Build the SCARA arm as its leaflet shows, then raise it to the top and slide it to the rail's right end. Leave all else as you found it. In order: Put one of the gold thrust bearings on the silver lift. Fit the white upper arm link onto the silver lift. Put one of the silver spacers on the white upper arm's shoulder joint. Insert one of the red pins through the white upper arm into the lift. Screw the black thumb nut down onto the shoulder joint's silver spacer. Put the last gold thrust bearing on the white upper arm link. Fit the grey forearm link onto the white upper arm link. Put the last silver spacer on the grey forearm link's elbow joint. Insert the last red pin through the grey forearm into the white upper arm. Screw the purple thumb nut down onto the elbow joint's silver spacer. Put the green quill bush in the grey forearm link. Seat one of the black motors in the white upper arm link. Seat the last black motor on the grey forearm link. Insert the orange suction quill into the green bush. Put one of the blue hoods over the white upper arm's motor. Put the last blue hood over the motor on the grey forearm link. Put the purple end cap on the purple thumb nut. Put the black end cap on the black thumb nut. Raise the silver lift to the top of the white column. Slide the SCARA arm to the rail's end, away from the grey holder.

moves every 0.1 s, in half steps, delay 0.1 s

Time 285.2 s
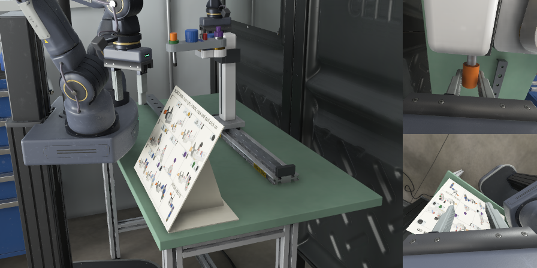C520 R456589541500600500414500551059e385510570 L512596721499600499406499467027e436515729

L502478488
L507478472
L517478444
L527478414
L534480396
L535480394
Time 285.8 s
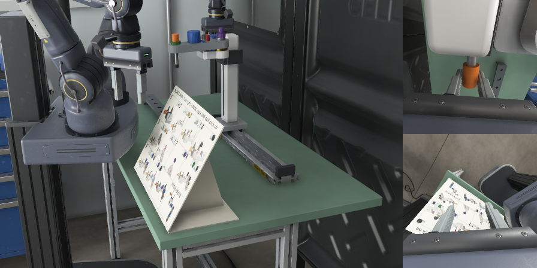C520 R455589541500600500414500551059e386510570 L515595711499600501406499467027e443517727

L535480394
L537482393
L537482393
L538480391
L538480391
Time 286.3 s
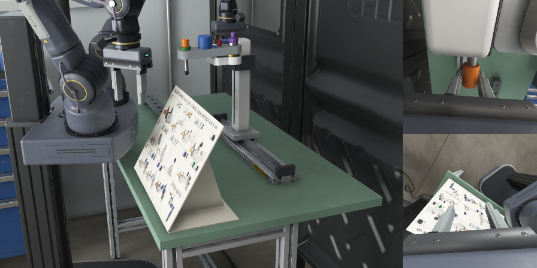C520 R455589541500600500414500551059e386510570 L523595686498600501406499467027e458521719

L537480396
L540480393
L538482394
L538482394
L538482394e550536433
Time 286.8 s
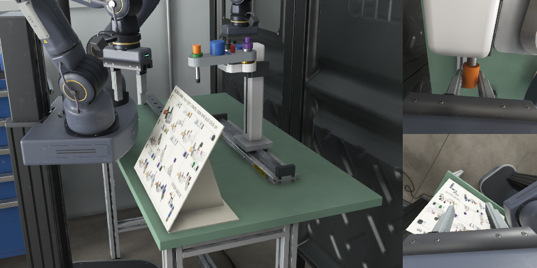C520 R455589541500600500414500551059e386510570 L532595662498600501406498467027e471527704

L539482397e547540430
L539484400e539538421
L534484409e531532422
L530484423e523530431
L522484445e512522451
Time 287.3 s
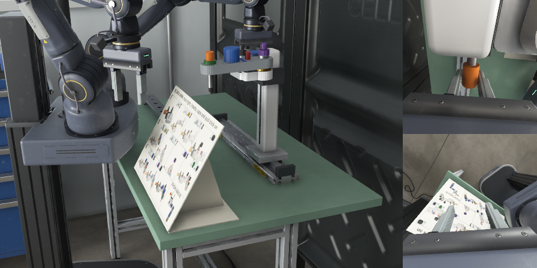C520 R455590540500600500414500551059e386510570 L540595638497600501406498467027e482537686

L515484466e505514465
L512484476e502510476
L510484482e501506483
Le500502490
hold
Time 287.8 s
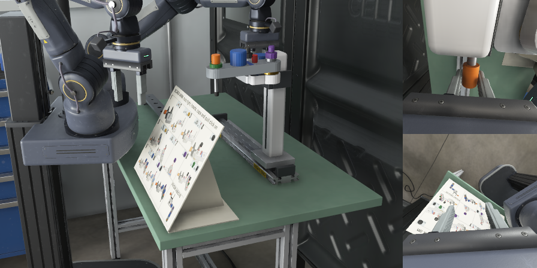C520 R455590540500600500414500551059e386510570 L542595631498600501406498467027e483540681

L505484497
hold
hold
L497484500500500500500
hold
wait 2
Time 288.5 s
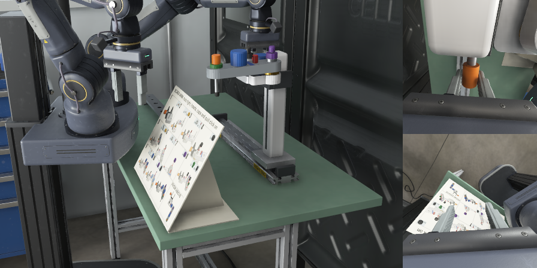C520 R456590540500600500414500551059e386510570 L542595631497600501406498467027e483540681

L496484502
hold
hold
hold
L496484502500500500523
L496498502
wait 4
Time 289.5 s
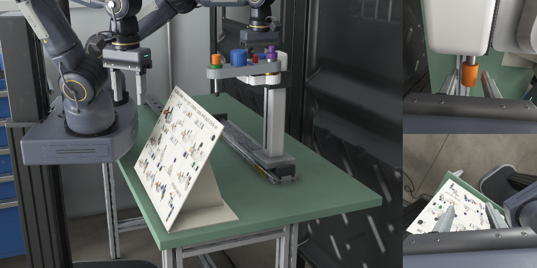C520 R455590540500600500414500551059e386510570 L542595631498600501405498467050e483540680

hold
L502492501498498496500
L504478498
L503456500498498496500
L499440502498496499500
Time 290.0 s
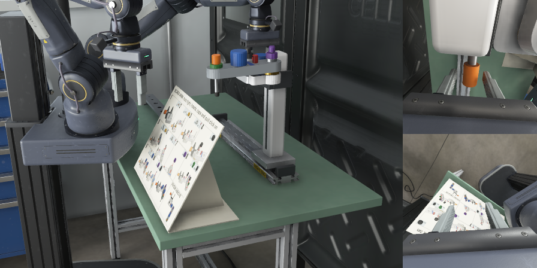C520 R455590540500600500414500551059e386510570 L543592631499600500406499466050e482539680

L479434513500488500500
L450442529501480498500
L427454544500474497500
L411466554498470499500
L404478556500468500500
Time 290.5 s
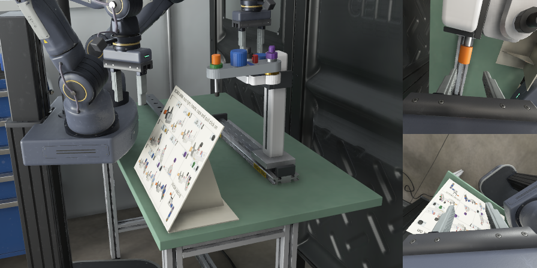C520 R455590540500600500414500551059e386510570 L530578638501600500414501449050e472525691

L403484557500468500500
L404488556500468500500
L409492554500470500500
L423496546500476500500
L445498532499482502500
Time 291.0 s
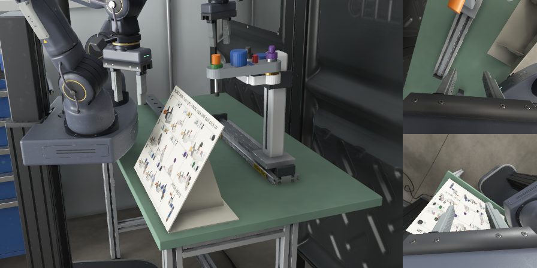C520 R455590540500600500414500551059e386510570 L509575651503600500429502430050e450512707

L472500515499490502500
L489500507
hold
hold
L497498500
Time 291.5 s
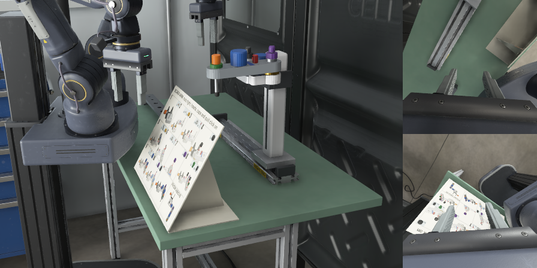C520 R455590540500600500414500551059e386510570 L504575654502600500434501425050e447511709

hold
hold
hold
hold
hold
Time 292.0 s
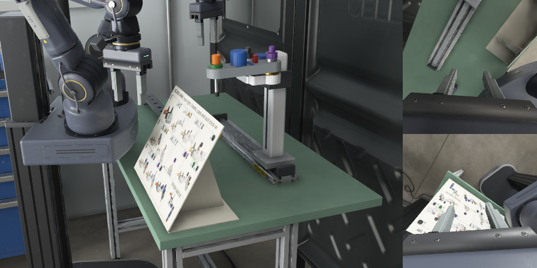C520 R455590540500600500414500551059e386510570 L504575654502600500433501425050e447511709

hold
hold
hold
hold
hold
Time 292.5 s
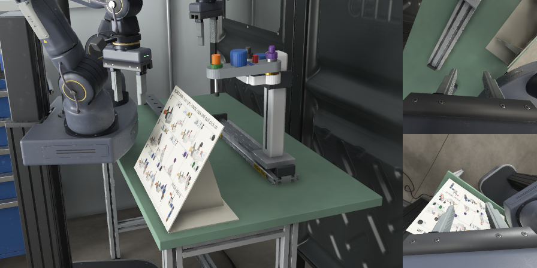C520 R455590540500600500414500551059e386510570 L504575654502600500433501425050e447511709

done
